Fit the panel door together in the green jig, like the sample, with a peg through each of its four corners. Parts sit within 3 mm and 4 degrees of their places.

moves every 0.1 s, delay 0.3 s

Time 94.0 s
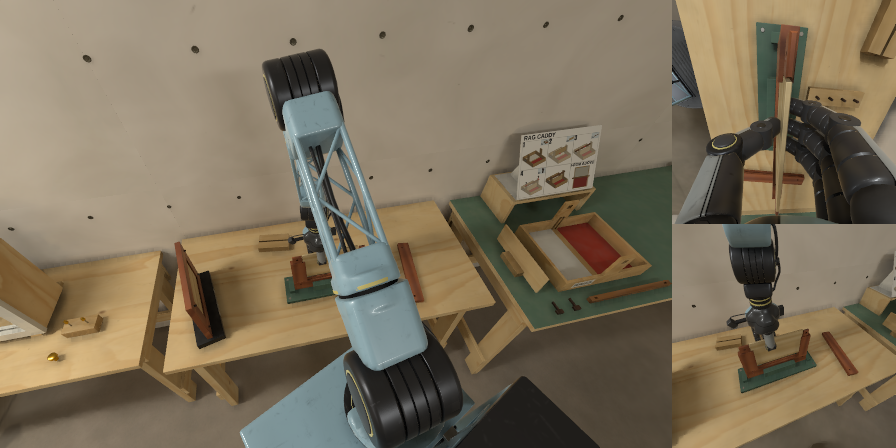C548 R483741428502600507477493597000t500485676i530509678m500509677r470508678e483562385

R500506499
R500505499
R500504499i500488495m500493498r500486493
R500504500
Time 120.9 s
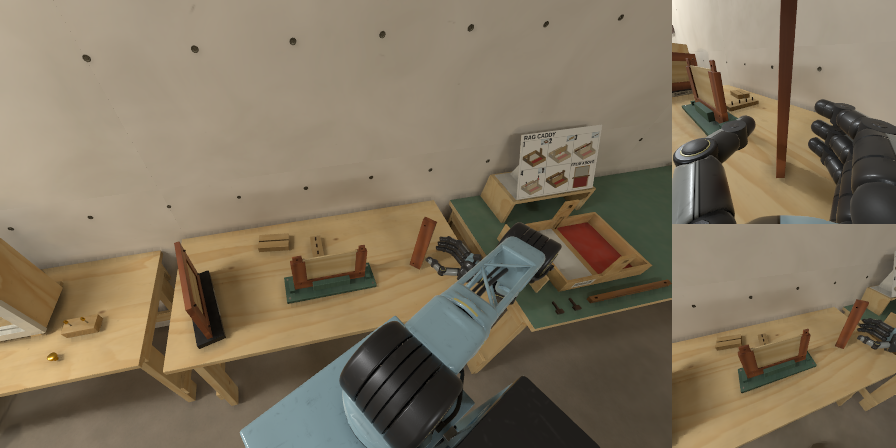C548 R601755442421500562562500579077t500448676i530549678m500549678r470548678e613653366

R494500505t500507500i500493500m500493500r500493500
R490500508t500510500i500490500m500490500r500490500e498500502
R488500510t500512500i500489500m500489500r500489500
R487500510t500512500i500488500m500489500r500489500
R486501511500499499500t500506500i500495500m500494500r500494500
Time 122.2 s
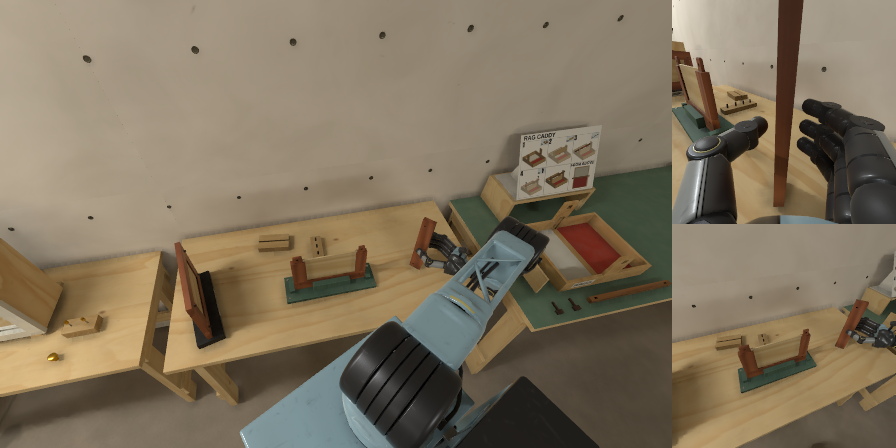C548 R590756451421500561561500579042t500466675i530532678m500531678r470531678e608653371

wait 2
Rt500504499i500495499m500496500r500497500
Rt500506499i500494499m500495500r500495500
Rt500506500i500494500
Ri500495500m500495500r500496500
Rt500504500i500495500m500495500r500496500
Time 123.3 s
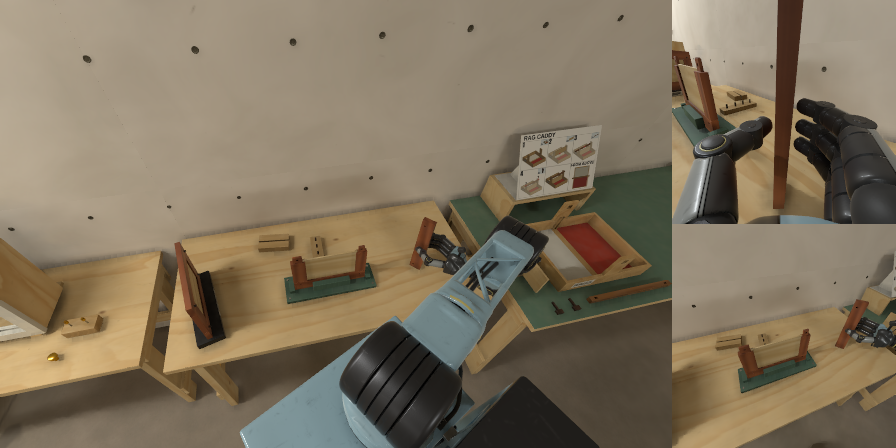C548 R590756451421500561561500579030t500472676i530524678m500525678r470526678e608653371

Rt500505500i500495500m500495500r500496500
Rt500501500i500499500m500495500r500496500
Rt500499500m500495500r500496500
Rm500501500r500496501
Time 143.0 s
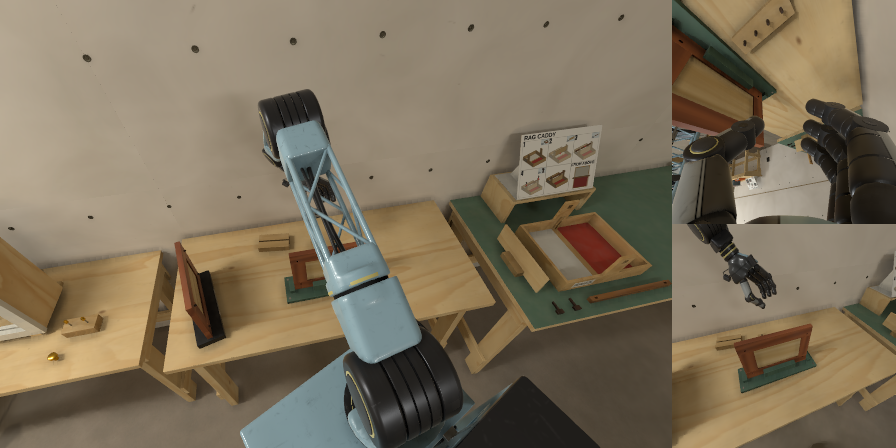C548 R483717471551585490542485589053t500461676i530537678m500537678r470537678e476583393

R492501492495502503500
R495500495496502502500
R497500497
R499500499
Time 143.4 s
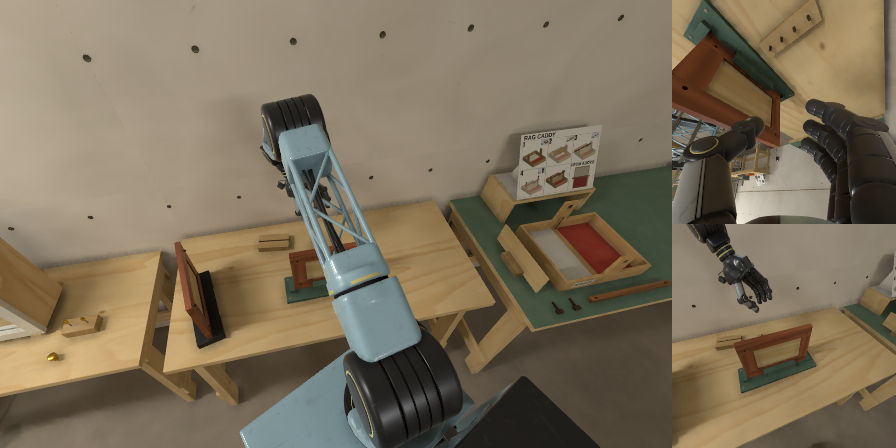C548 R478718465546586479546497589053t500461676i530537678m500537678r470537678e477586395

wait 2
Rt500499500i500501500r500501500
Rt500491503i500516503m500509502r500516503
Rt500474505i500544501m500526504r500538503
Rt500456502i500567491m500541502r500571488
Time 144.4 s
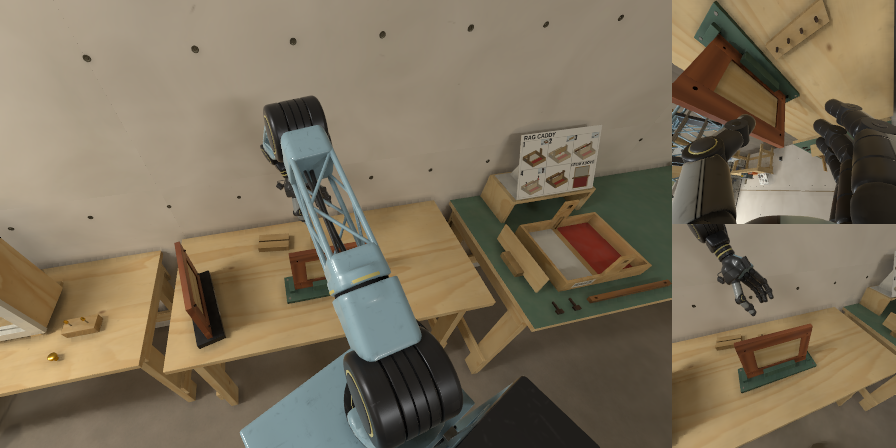C548 R477718464544586476547500588097t500440681i530576681m500560682r470574681e477587395

Rr500506496
R500501500t500498499m500499500
R500506499t500504499m500495500
R500512498500500501500t500508500m500491500
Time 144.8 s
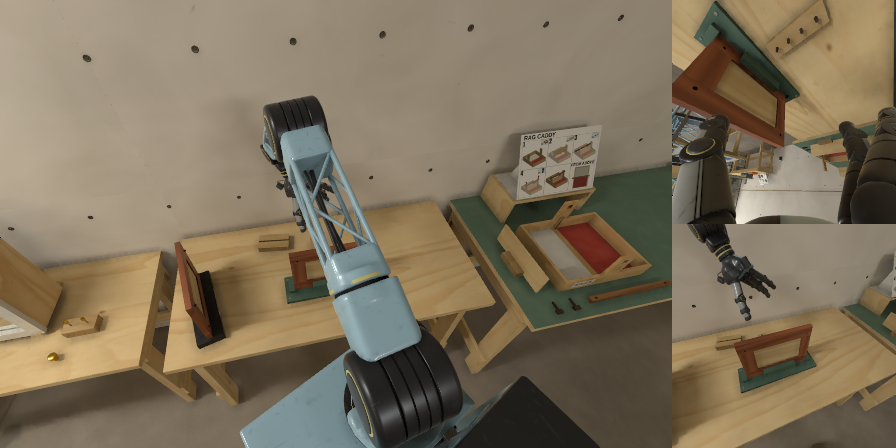C548 R477718464544586476547500588153t500411677i530622660m500589678r470620660e477587395

R500519497t500510500m500490500
R500523496t500510499m500489499
R500525495t500509499m500490499
R500524496t500507499m500489499
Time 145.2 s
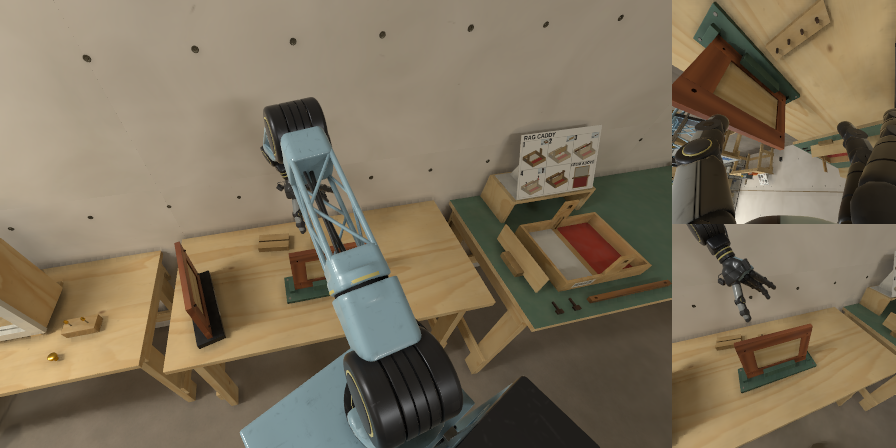C548 R477720464544587476547500588149t500413676i530625657m500584678r470624657e477588396

R501525496501500501500t500506500m500490500
R502525496t500506500m500489501
R502525497t500507500m500489501
R502525496t500508499m500488500
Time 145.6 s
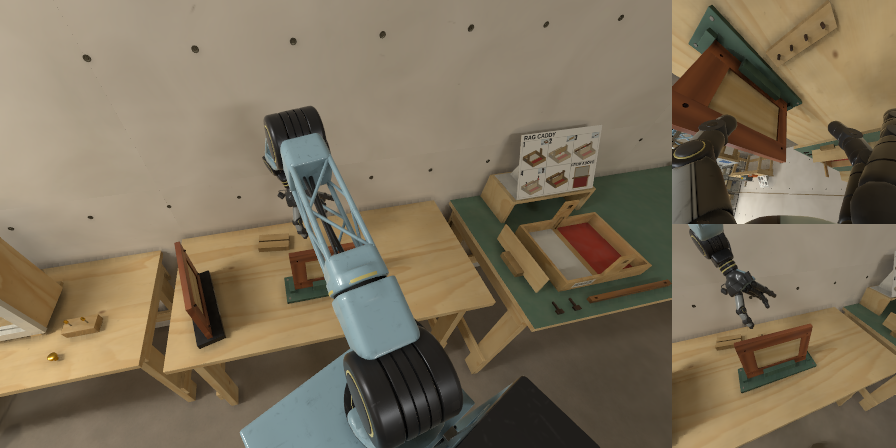C548 R477730462544587476547500588124t500424676i530625657m500571678r470624657e476594397

R501525496t500509500m500489500
R501525496501500501500t500509500m500489500
R501525496t500509500m500489500
R502525497t500509500m500488500
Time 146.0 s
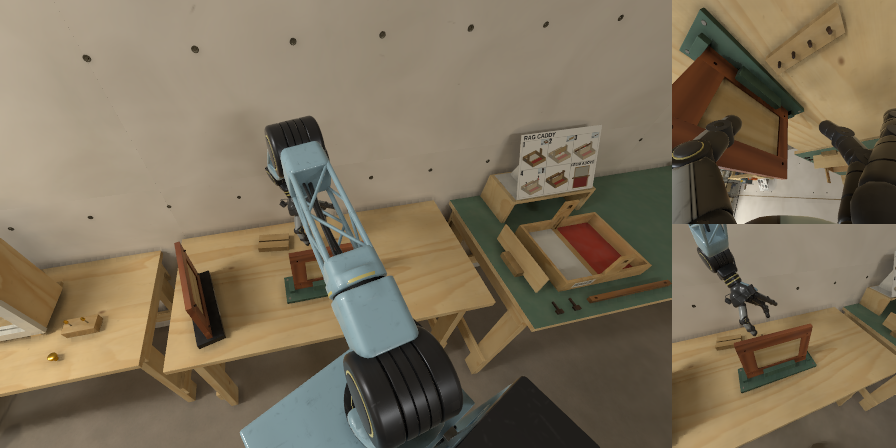C548 R478741461543587476547500588104t500431676i530625657m500558678r470624657e475600398

R501525496t500509500m500488500
R501524497500500501500t500509500m500488500
R500525496t500509500m500488500
R501524497t500510500m500488500
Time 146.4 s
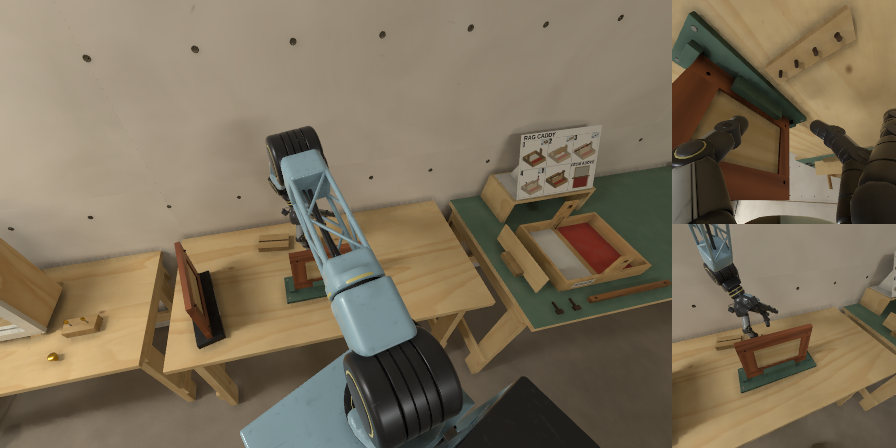C548 R478751459543587477548500588082t500440676i530625657m500545678r470624657e475607400

R500524497501500501500t500511500m500488500
R500524497t500512500m500495500
R501524496t500512500m500494500
R501523497t500512500m500496500
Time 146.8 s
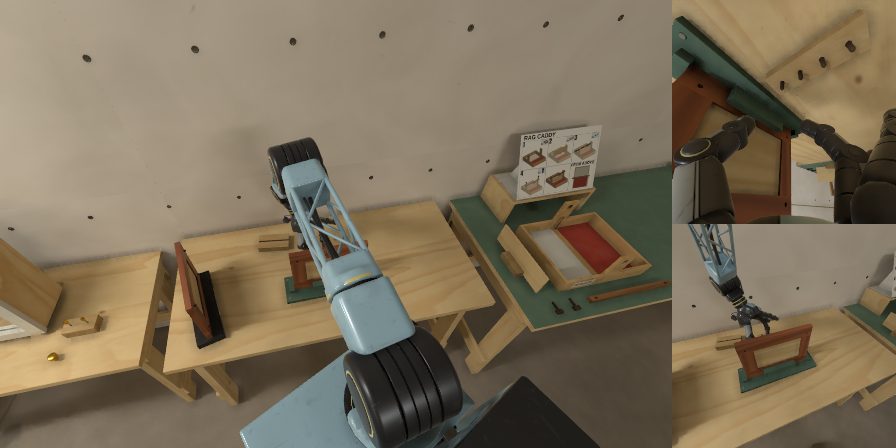C548 R478762458542588477548501588058t500450676i530625657m500531678r470624657e474615400

R501519497t500512500
R500514498t500513500
R500507499t500502499m500496499
Rt500507497i500495504m500487495r500497503
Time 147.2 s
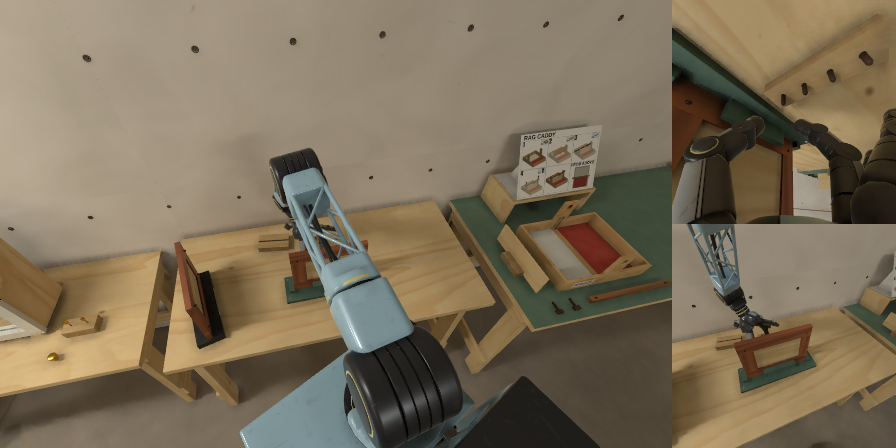C548 R479771457541588477548501588037t500463676i530625657m500523678r470624657e474623401

Rt500502500i500500501m500501500r500500499
Rt500504501m500503501r500501499
Rt500502501r500502498
Rt500501500m500499500r500501499
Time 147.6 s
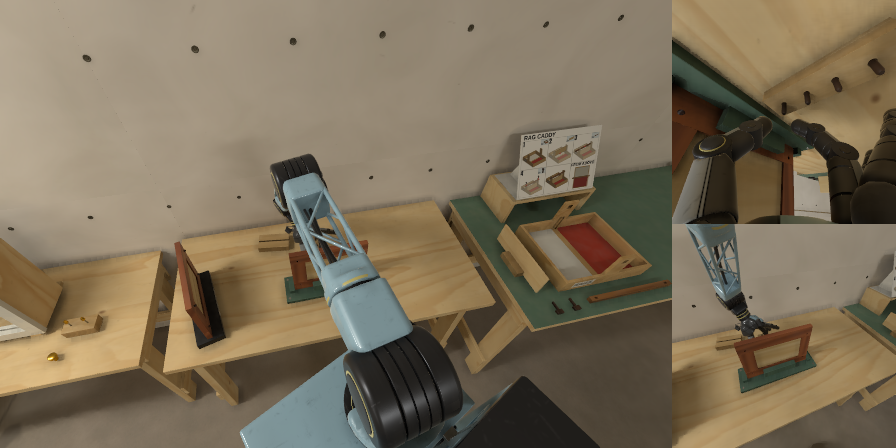C548 R479775456541588477548500588023t500472675i530624657m500517677r470624658e474626401

Rt500502500i500501499m500501500
hold
R500501500
R500504501
R500508501501499500500
R500510501
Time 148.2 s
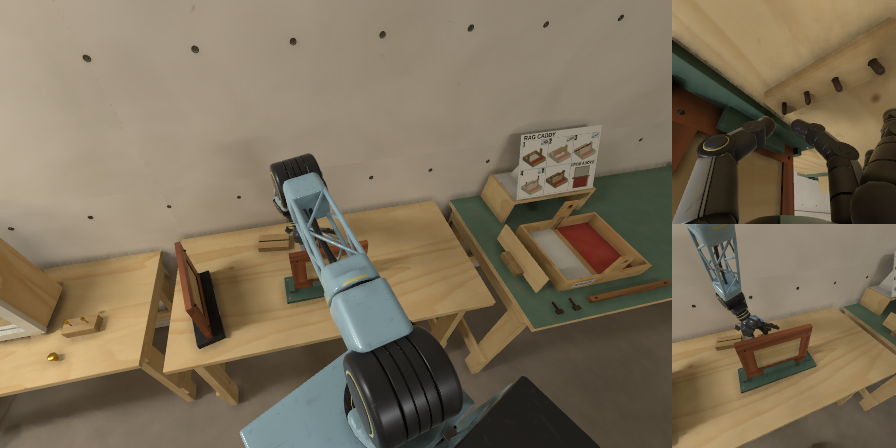C548 R479775456541588477548500588021t500476676i530624657m500520678r470624657e474626401

R499510500
R499509500
R499508500
R500507499
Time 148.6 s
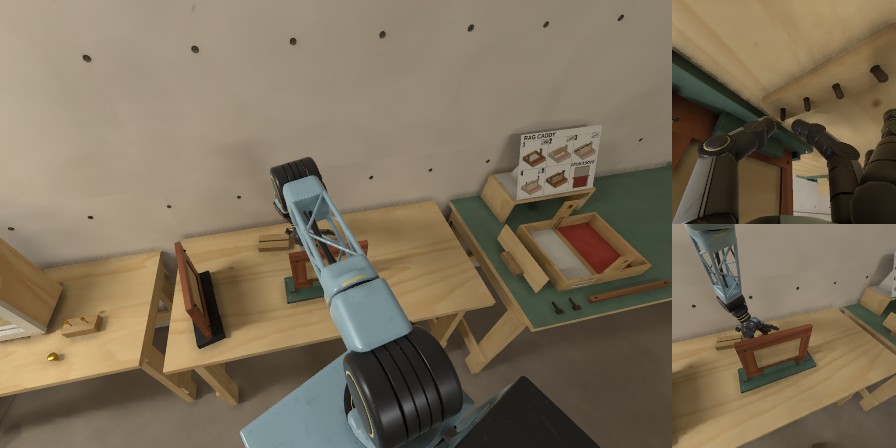C548 R479778457541588478547500588021t500477676i530625657m500520678r470624657e474628401

R501505500
hold
R500502501
R500502500
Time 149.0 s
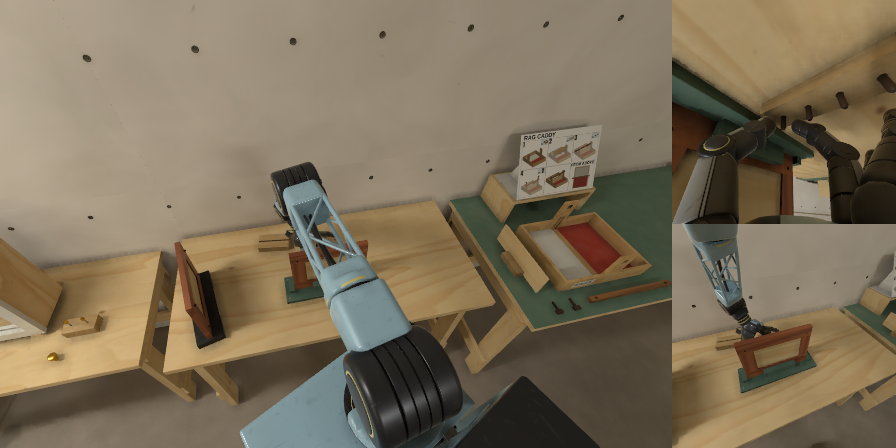C548 R478782456542588478547500588021t500477676i530625657m500520678r470624657e474632400

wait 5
R501501500
R501500500
hold
R501500500500500500500
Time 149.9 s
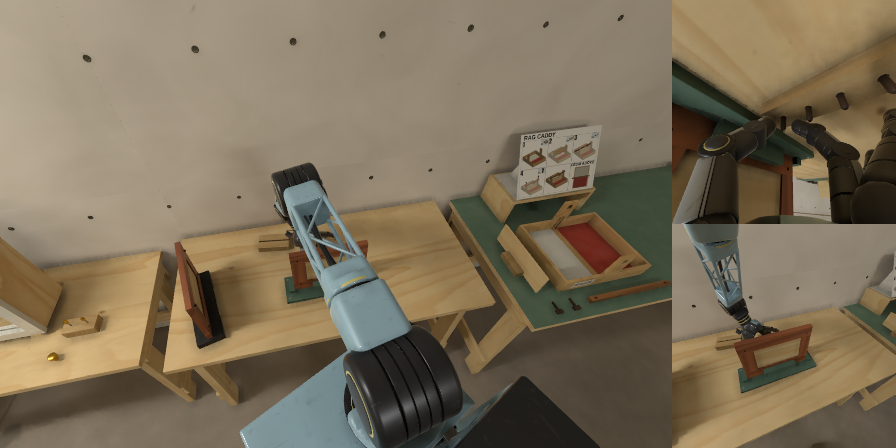C548 R478782457541588478547500588021t500477676i530625657m500520678r470624657e474633401

hold
hold
hold
Rt500503500m500497500
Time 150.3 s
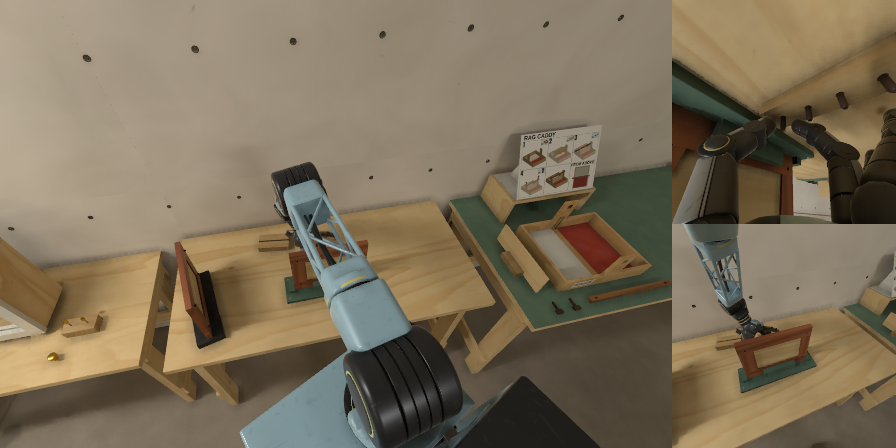C548 R479782457541588478547500588021t500477676i530625657m500520678r470624657e474632401

Rt500505500m500496500
Rm500496500
Rt500505500m500495500
Rt500505500m500496500
Rt500505500m500495500
Rt500505500m500495500
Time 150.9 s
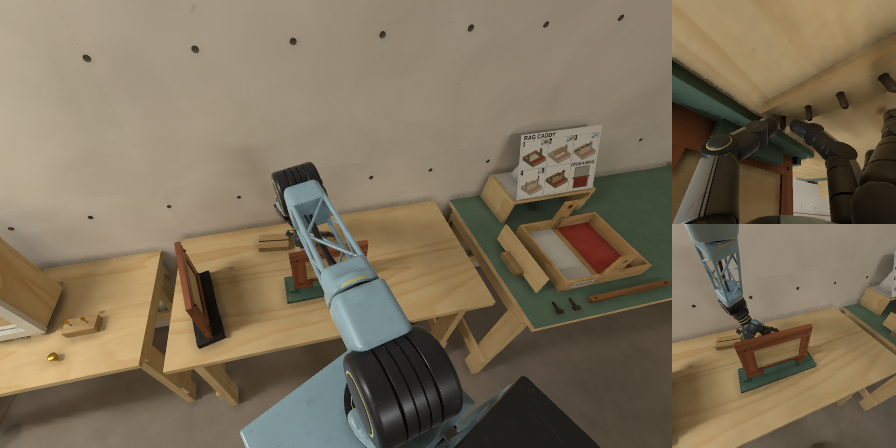C548 R479782457541588478547500588014t500480676i530625657m500517678r470624657e474632401

Rt500505500m500495500
R500501500t500502499i500499501m500496498
Rt500505497i500495504m500491495r500496504
Rt500508496i500493506m500486493r500493506
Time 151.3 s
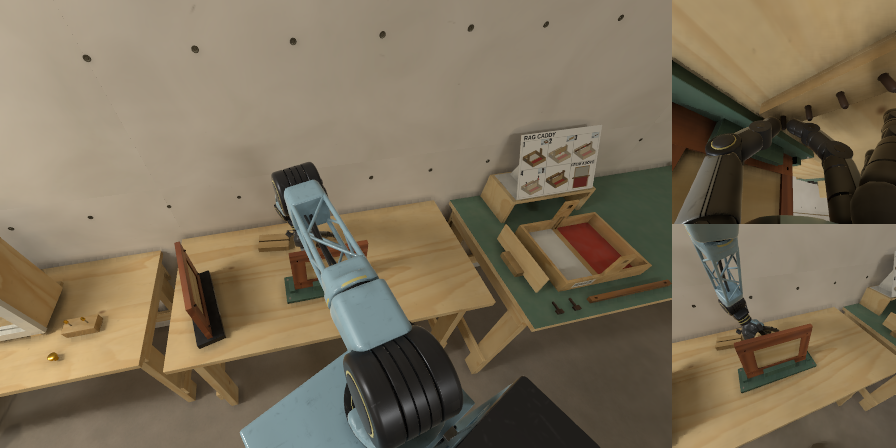C548 R479782457541588478547500588006t500484676i530625657m500513678r470624657e474632401

Rt500509496i500492506r500493506
Ri500492506r500492506
Ri500492506r500492506
Rt500506498i500492505m500491497r500492506
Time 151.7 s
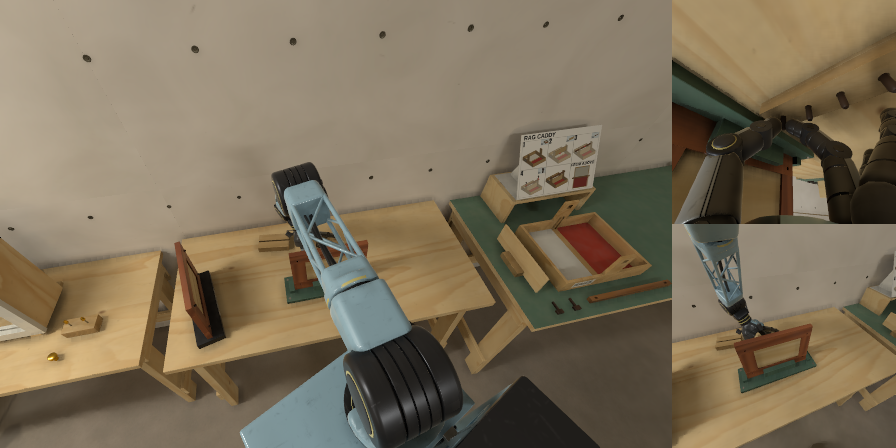C548 R479782457541588478547500588004t500485675i530621660m500512677r470622660e474632401

Rt500505498i500492505m500493497r500492505
Rt500506498i500492505m500491497r500492505
Rt500505498i500492505m500492497r500492505
Rt500504499i500493504m500494498r500492504
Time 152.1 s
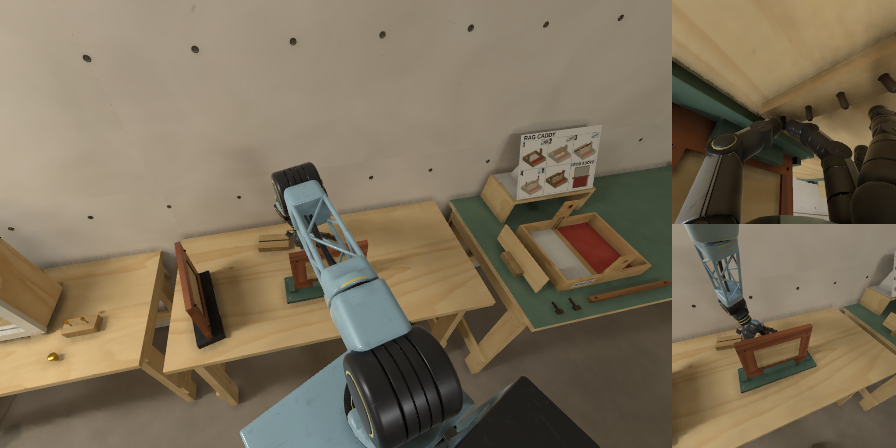C548 R479782457541588478547500588003t500485675i530612667m500512677r470612667e474632401

Rt500503499i500493504r500495503
Rt500504499i500497502r500498501
Rt500505498i500498501m500492496r500498501
Rt500504498m500493497
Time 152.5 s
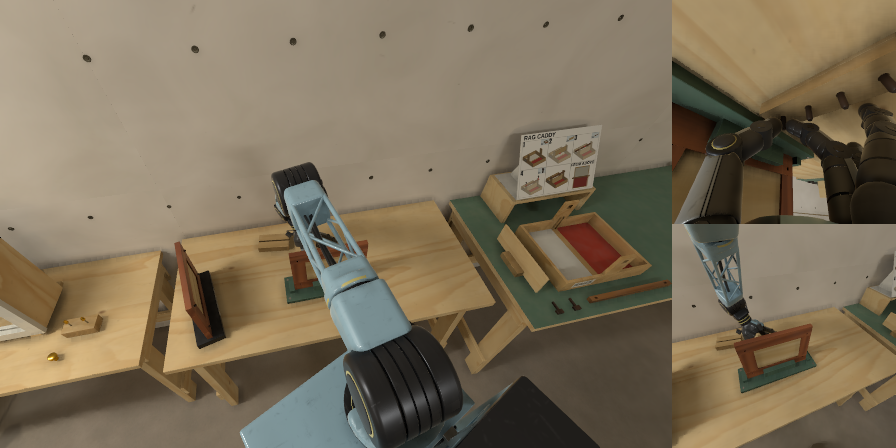C548 R479782457541588478547500588004t500485675i530602672m500512678r470603673e474632401

Ri500507496r500507496
Rt500504499i500507496r500507496
hold
Ri500506496r500506496
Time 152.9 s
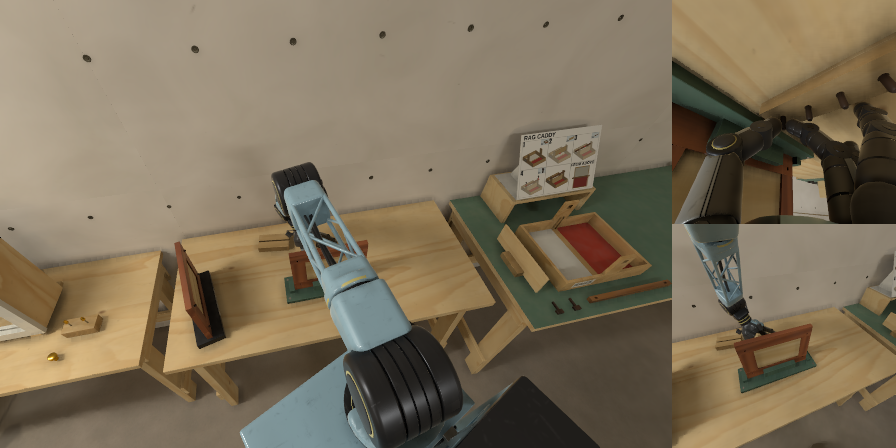C548 R479782457541588478547500588004t500485675i530598674m500512678r470599674e474632401

Ri500506496r500506496
Ri500506496r500506496
Ri500506496r500506496
Ri500506496r500506496
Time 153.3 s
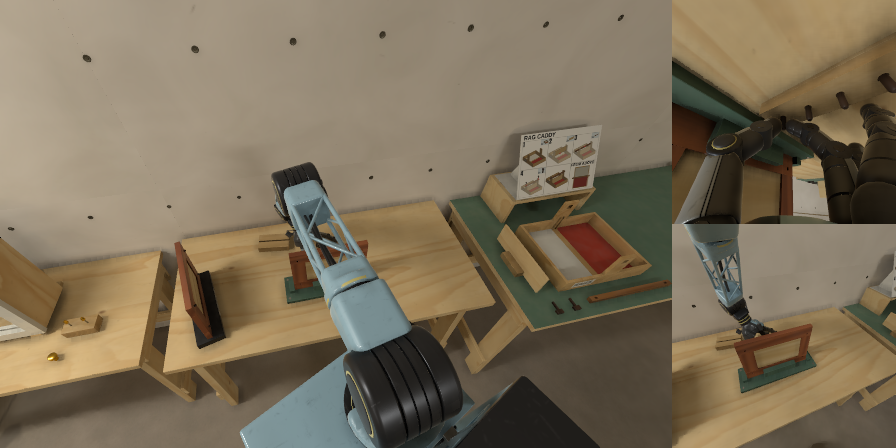C548 R479782457541588478547500588004t500485676i530606670m500512678r470606670e474632401

hold
hold
R500500500
R500499500
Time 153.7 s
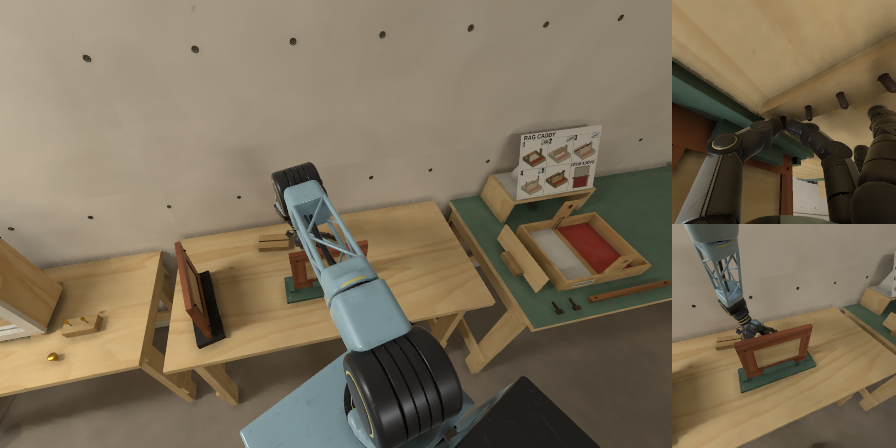C548 R479782457541588478547500588004t500485676i530613665m500512678r470614665e474632401

R500497500
R500495500
R500494500
R500494499
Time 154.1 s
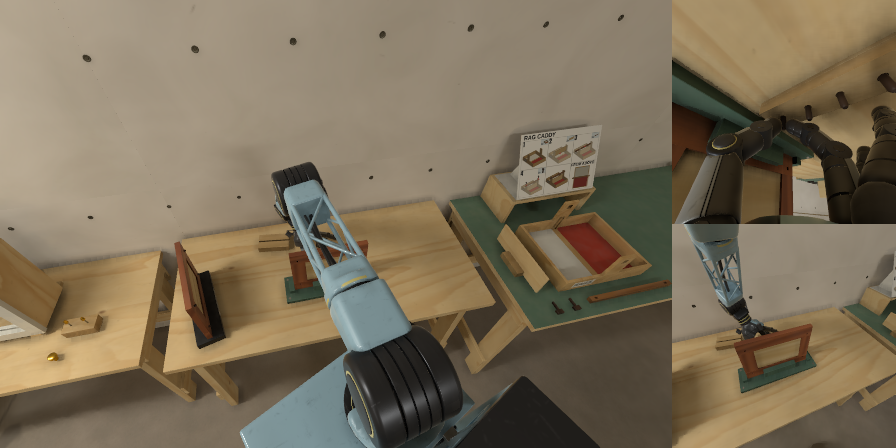C548 R479782457541588478547500588004t500485676i530615664m500512678r470616664e474632401

R500493499
R500492500
R501491501
R501491500e504491502
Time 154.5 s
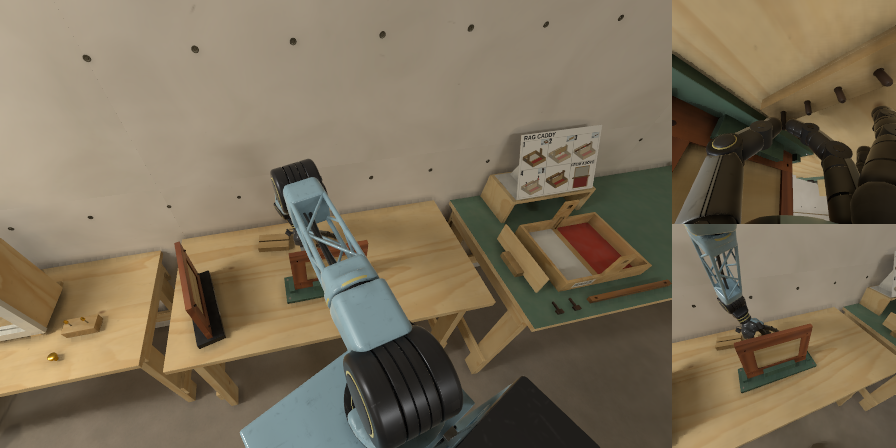C548 R479779456541588478547500588004t500485676i530615664m500512678r470616664e474630401

R501492500
R500494500
R500496500
hold
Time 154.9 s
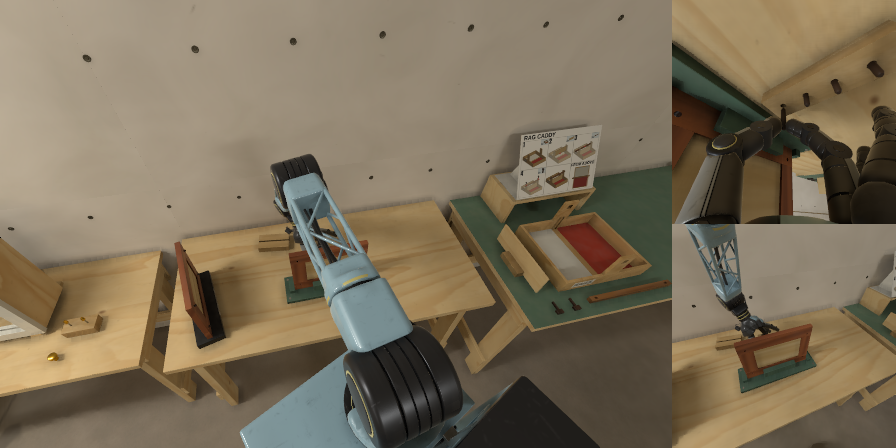C548 R479776457541588478547500588004t500485676i530615664m500512678r470616664e474626401

hold
hold
hold
R501492500500502501500
R503482500501503501500
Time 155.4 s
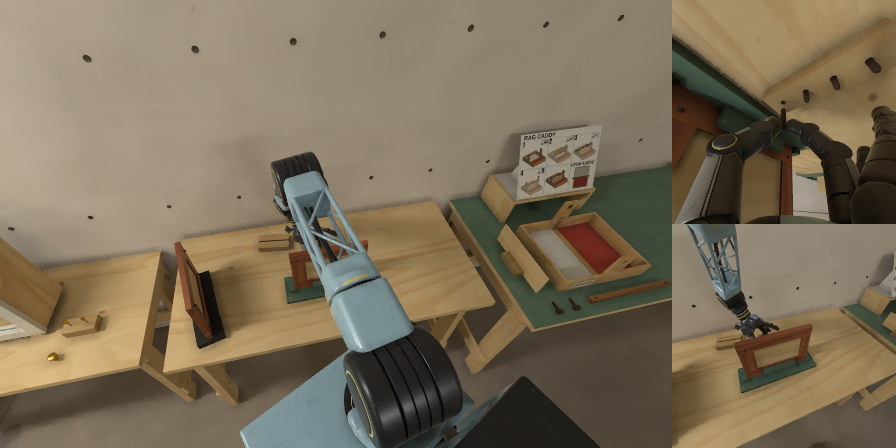C548 R479774457541588478547500588004t500485676i530615664m500512678r470616664e474625401

R505470502502505502500
R506464501501506503500
R506459502501507503500
R505458500501507503500
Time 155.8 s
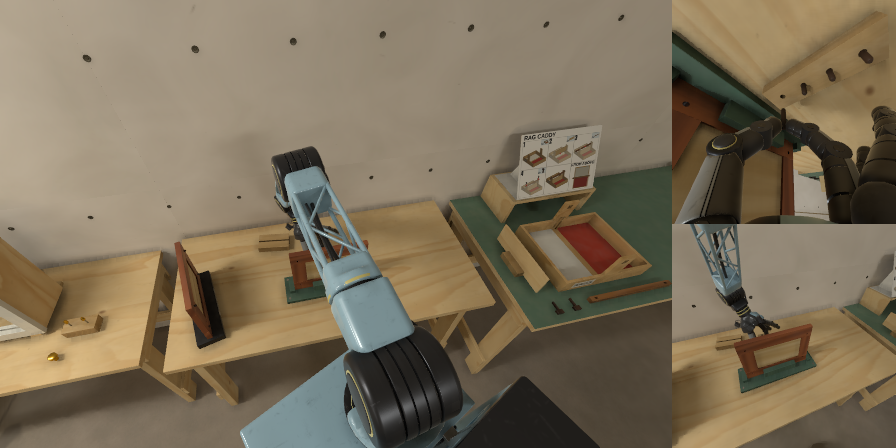C548 R479770457540589478549500587004t500485676i530615664m500512678r470616664e475621401

R505457499502507503500
R506457499501507503500
R509459498501507503500e517461495
R512462497502508503500
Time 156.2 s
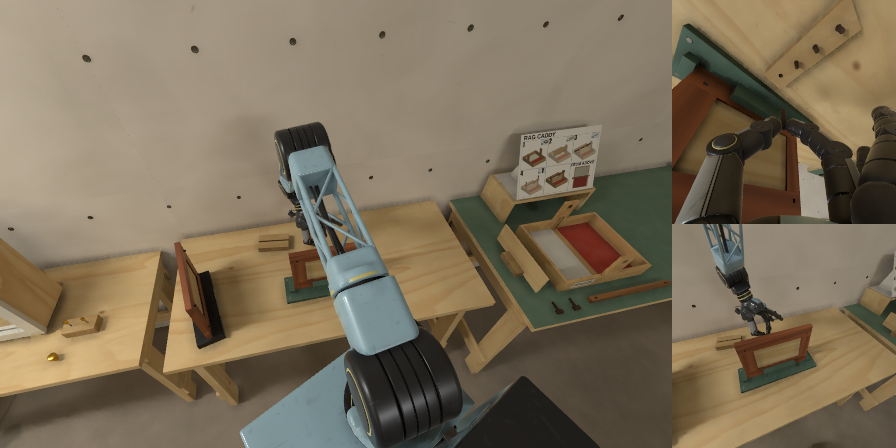C548 R482753457533591477557500582004t500485676i530615664m500512678r470616664e479604401

R515466494504510504500
R517469493506512505500
R519470492507513506500i500506496r500506495
R520471492507513507500
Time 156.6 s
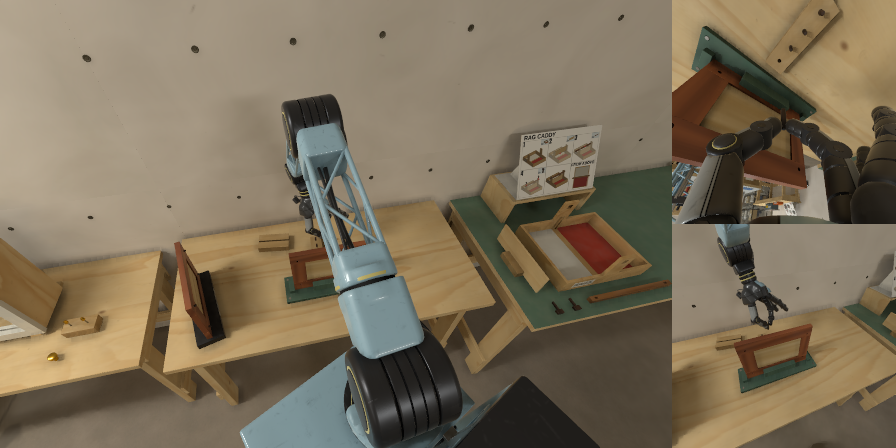C548 R485737456527594477566500575004t500485676i530615664m500512678r470616664e486587398

R520471491507512507500i500506495r500506495
R521472490507512506500i500506495r500505496e530462484
R520475489507513506500
R519479488508513507500r500503497
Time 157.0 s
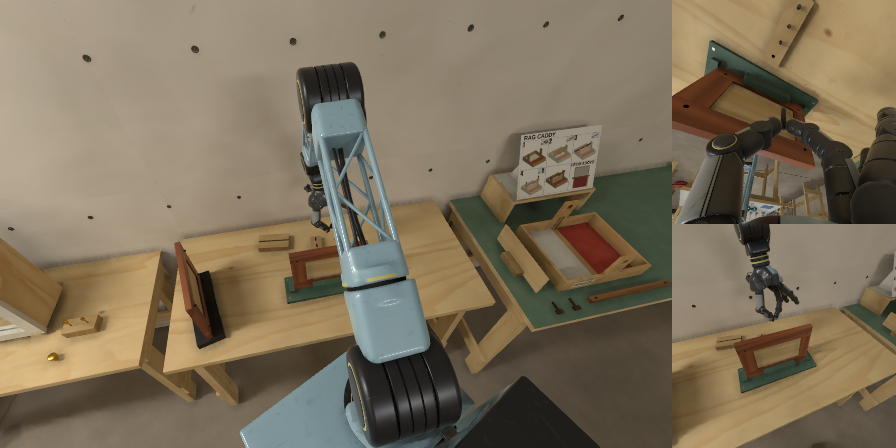C548 R493725453515598483579499562004t500485676i530621660m500512678r470621660e495569393

R519485485510511506500
R519491481512508505500
R519496477513507505500
R519499476513507505500
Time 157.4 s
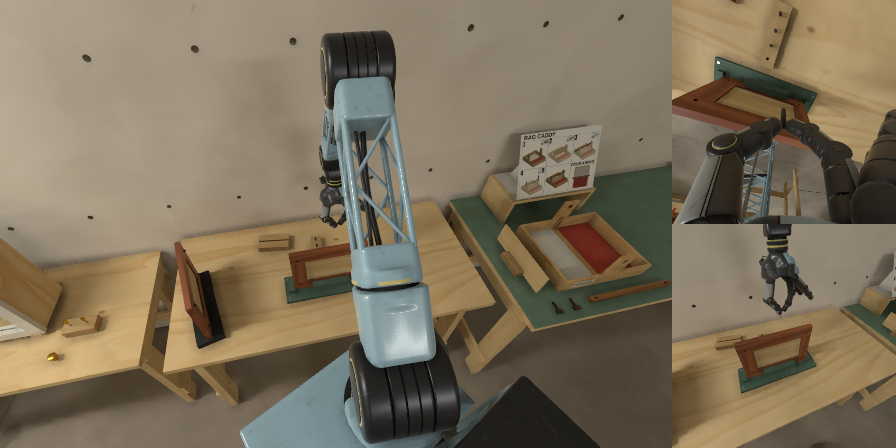C548 R501715448504600494588500547004t500485676i530626656m500512678r470625657e506554386

R520500475513507505500
R520499475513508505500
R520499475513508505500
R520501475513507505500
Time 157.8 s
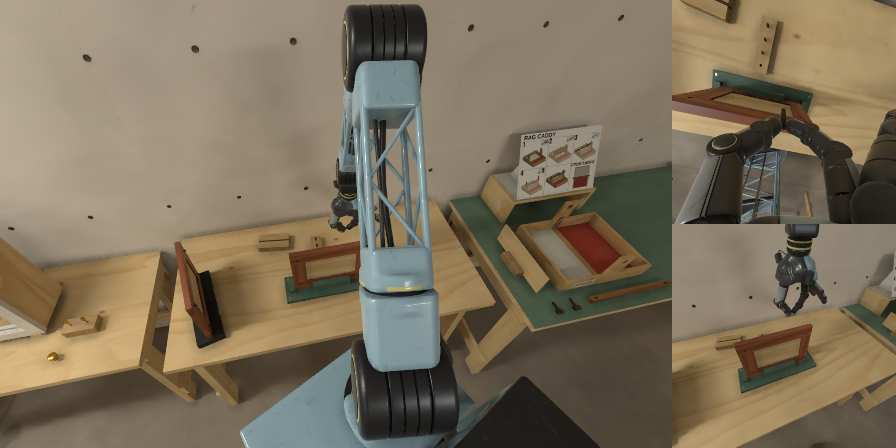C548 R508714440497599512593498537004t500485676i530626656m500512678r470626656e515543379

R519504477513507505500
R518508478514507506500
R515514479515505505500e544517509
R513521481515502505500
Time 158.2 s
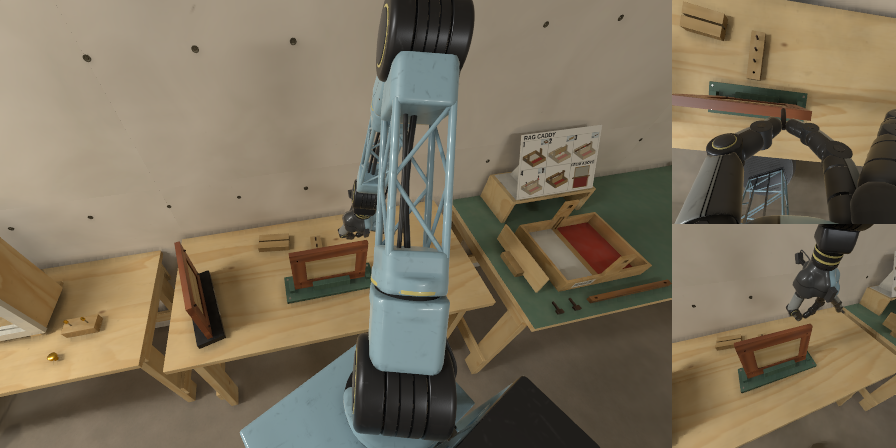C548 R517713430493595531596498527004t500485676i530626656m500512678r470626655e528538374

R510527483515500504500
R510531484515500504500e532551531
R509531485515500504500
R507530486514500504500
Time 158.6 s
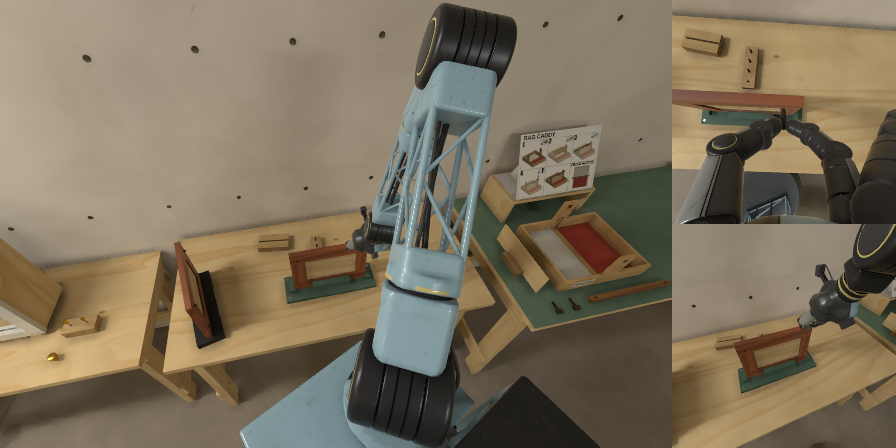C548 R523720422490586550598500521004t500485676i530626656m500512678r470626655e545544377

R507530488513500503500
R507532490512501503500
R505534493512501502500
R502537495511501502500e517572519
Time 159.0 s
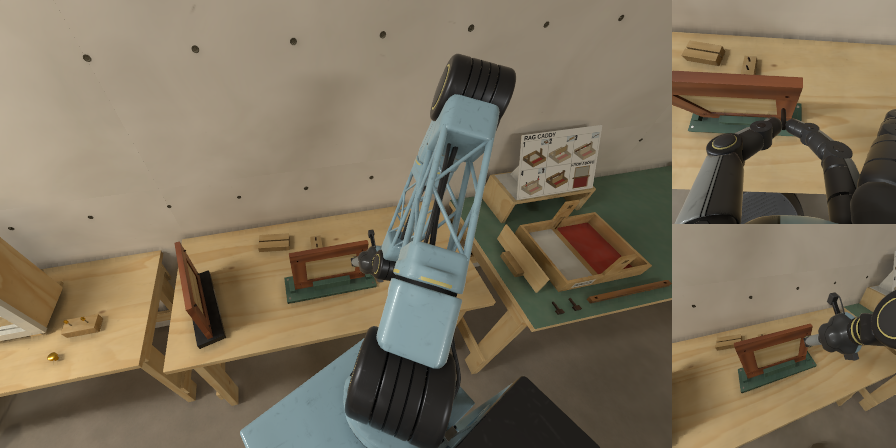C548 R526731417486574566598500521004t500485676i530626656m500512678r470626655e558565388

R501539498510501502500
R500541500510501502500
R500542500510502502500
R499542501510502502500
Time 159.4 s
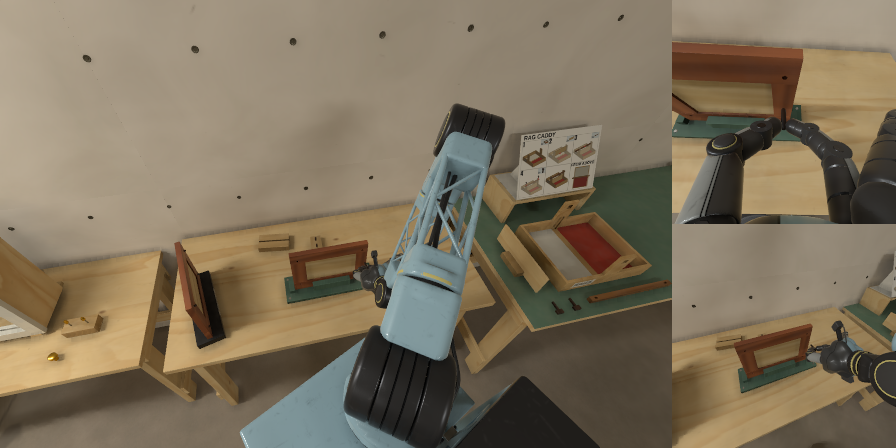C548 R528745414485562577598500520004t500485676i530626656m500512678r470626655e567593396

R498542504510502502500
R497541507507501501500
R497540510
R497533512501500500500
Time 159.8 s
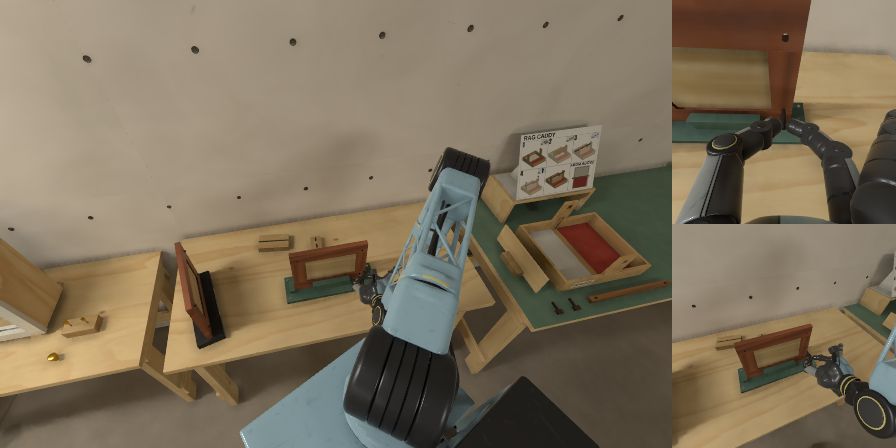C548 R528762415485551585598500518004t500485676i530626656m500512678r470626655e572621399

R496524511
R497513508
R499505503
hold
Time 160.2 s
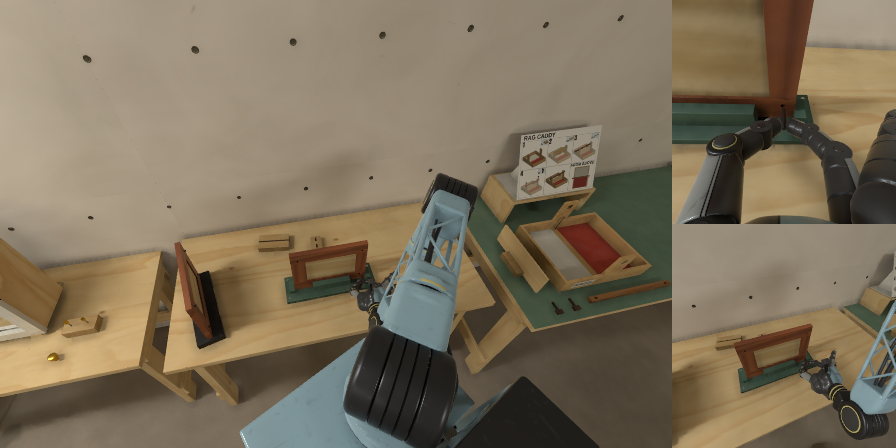C548 R526777419485546587599500517004t500485676i530626656m500512678r470626655e571641399

hold
hold
R500500501
R500501502
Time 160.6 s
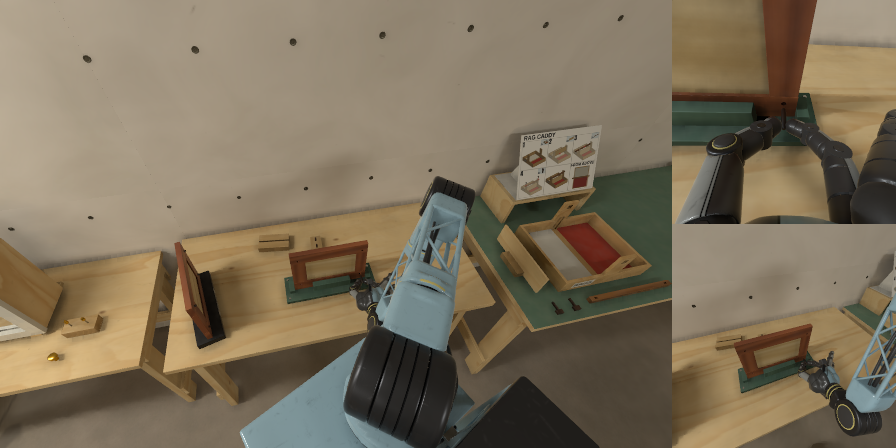C548 R526779421485546587599500517004t500485676i530626656m500512678r470626655e570643399

R499501504
R499501504
R499500504
hold
R499499503
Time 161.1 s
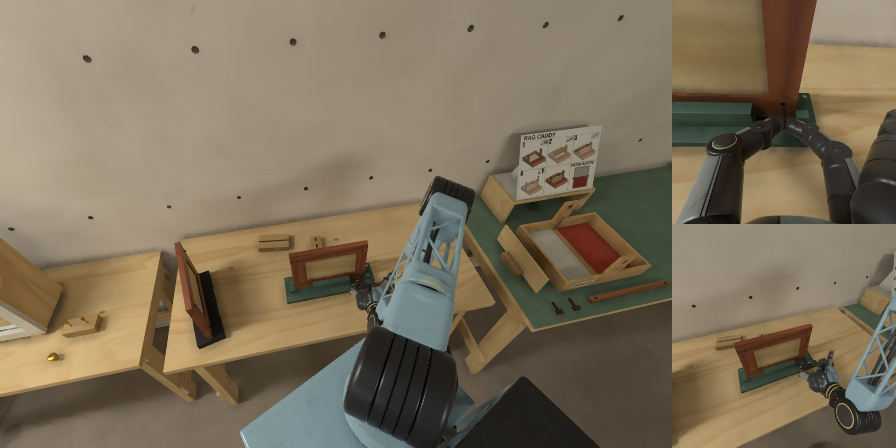C548 R526779422485546587599500517004t500485676i530626656m500512678r470626655e570643399

R499499503
R500499503
R500500502
R500500502
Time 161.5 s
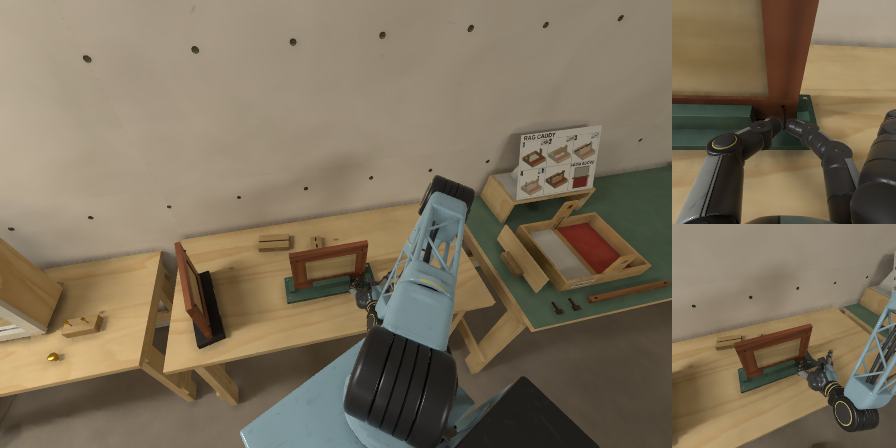C548 R526779423485547587599500517004t500485676i530626656m500512678r470626655e570643399

R500500502
R500500503
R499500503
R499500503
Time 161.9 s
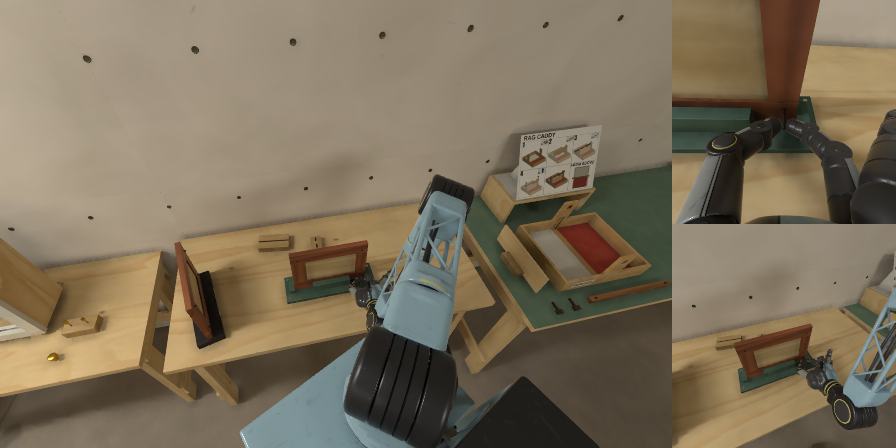C548 R525779424485546587599500517004t500485676i530626656m500512678r470626655e569642399

R499500502
R499500502
R499500503
R499500504
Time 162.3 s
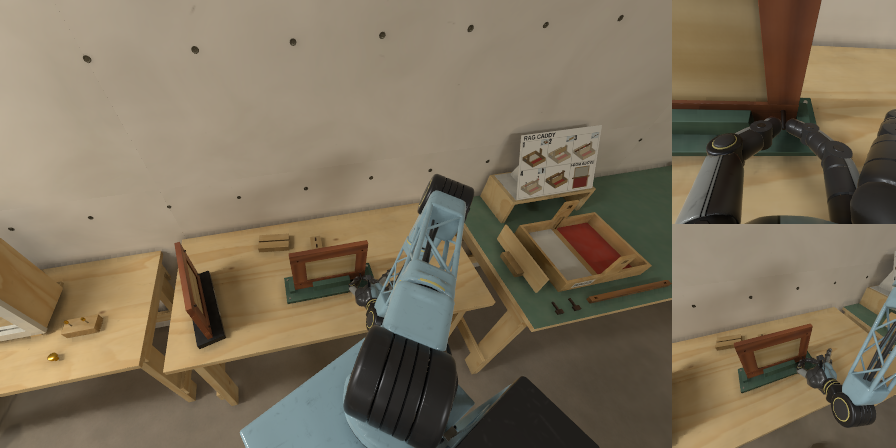C548 R525779425485546587599500517004t500485676i530626656m500512678r470626655e569642399

R499500503
R499499502
hold
hold
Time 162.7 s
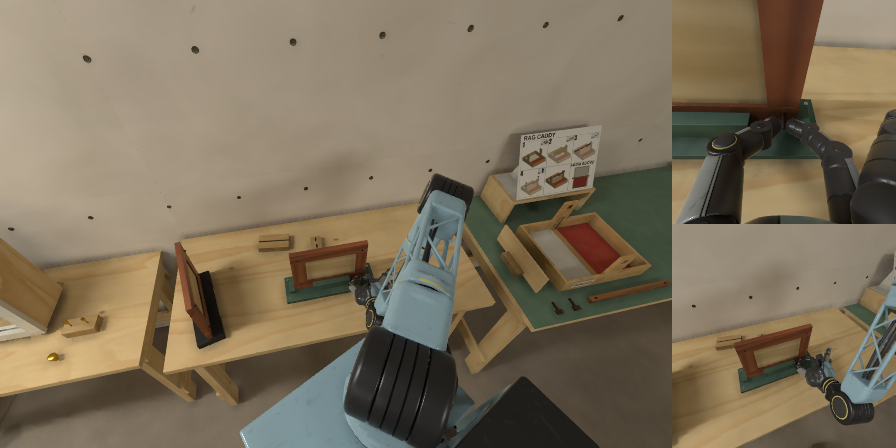C548 R525779427485546587599500517004t500485676i530626656m500512678r470626655e569642400

R500500500
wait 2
Rt500503499i500501499m500496498r500499501
Rt500501500m500499500r500500501
Rt500499500i500499500m500501500
hold
Rt500499500m500501500
Rt500498500i500503497
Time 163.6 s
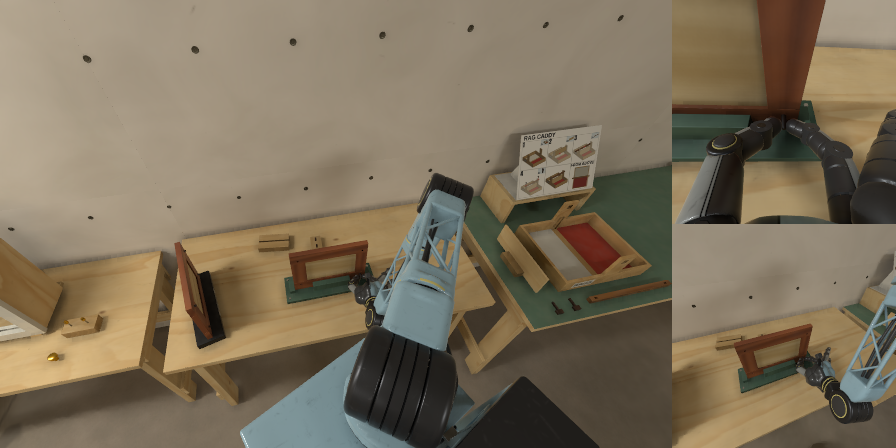C548 R525779427485547587599500517005t500485676i530627655m500513678r470626656e569641400

Rt500496500m500503500r500500499
hold
Ri500504496r500500499
Ri500503497m500502500r500501500
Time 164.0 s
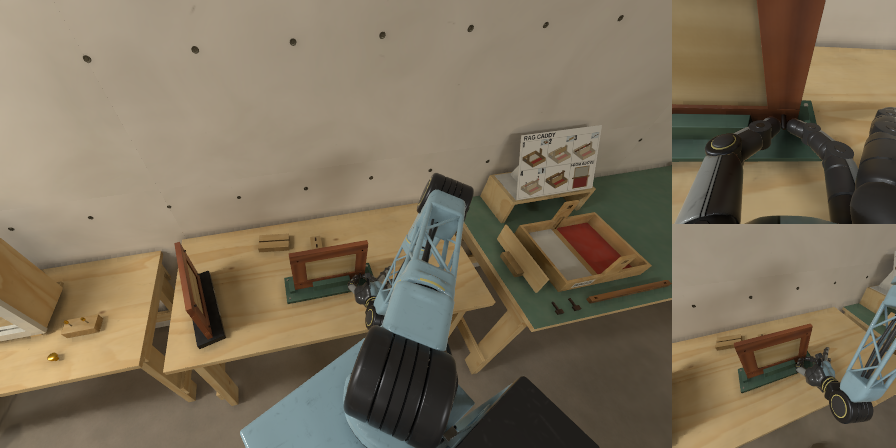C548 R525779427485547587599500517008t500483676i530621660m500514678r470626656e569641400

Ri500504497r500500501
hold
Ri500503497
hold
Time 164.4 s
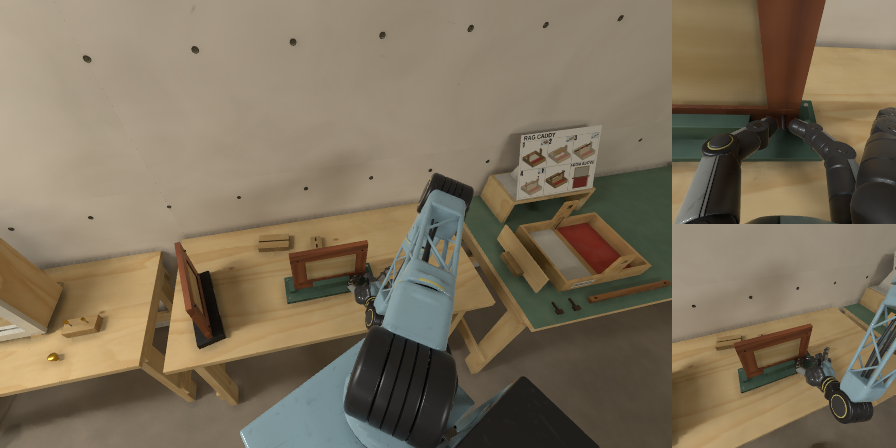C548 R525779427485547587599500517014t500480676i530622660m500517678r470627655e569641400

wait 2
R501500497
R502500494
R502500491
R501500490
